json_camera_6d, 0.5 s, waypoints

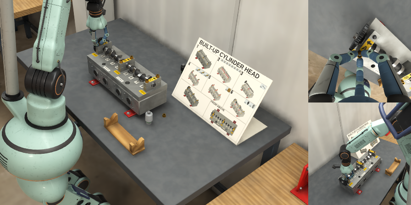R -267 -288 1926, -2 74 67, 71 48 -52, 11, tips 0 -14 147, 12 6 147, -11 7 146. Base. Camera 1988, 1 -78 -62
{"arm": {"position": [-0.267, -0.288, 1.926], "rotation": [0.709, -0.459, 0.536, 0.705, 0.484, -0.518], "gripper": 0.011, "thumb": [0.000, -0.014, 0.147], "index": [0.012, 0.006, 0.147], "middle": [-0.011, 0.007, 0.146]}, "base": [0.000, 0.000, 0.000]}

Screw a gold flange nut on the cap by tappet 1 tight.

{"arm": {"position": [-0.267, -0.291, 1.923], "rotation": [-0.291, -0.646, 0.705, 0.957, -0.184, 0.227], "gripper": 0.017, "thumb": [0.000, -0.017, 0.147], "index": [0.014, 0.008, 0.147], "middle": [-0.013, 0.008, 0.146]}, "base": [0.000, 0.000, 0.000]}
